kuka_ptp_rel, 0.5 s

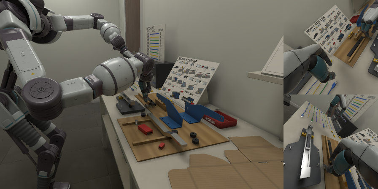R joints 58 44 -35 102 77 -69 -41, 698 -182 65, 10 4 -99, 30 95 7, 9, tips 21 37 153, 23 79 155, 8 54 93. L joints 129 51 -122 123 47 -52 76, 659 139 145, 0 0 -100, -97 26 0, 13, tips 21 -34 153, 23 -81 155, 9 -54 93. Torso joints 468. Camera 534 -1143 385, 14 95 -30, 99 -14 0

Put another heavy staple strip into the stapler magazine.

R: PTP_REL {A1 -0.88, A2 -0.34, A3 -0.22, A4 -0.91, A5 -0.20, A6 1.00, A7 -1.44}
R: GRIP(9.1)
L: GRIP(13.3)
